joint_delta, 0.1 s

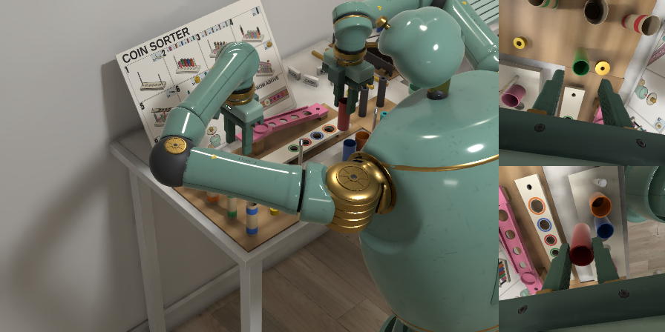R joints 119 22 -81 117 -114 120 145, 409 -48 160, 1 0 -100, -100 0 -1, 27. L joints 115 45 -86 112 140 -119 18, 490 189 124, 0 0 -100, 100 0 0, 44. Torso joints 184. Base. Camera -605 1068 1241, 59 -49 -64, -64 -77 0

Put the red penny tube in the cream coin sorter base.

R491445505497502488558498 L493500500498494503497500 T503 B500500500
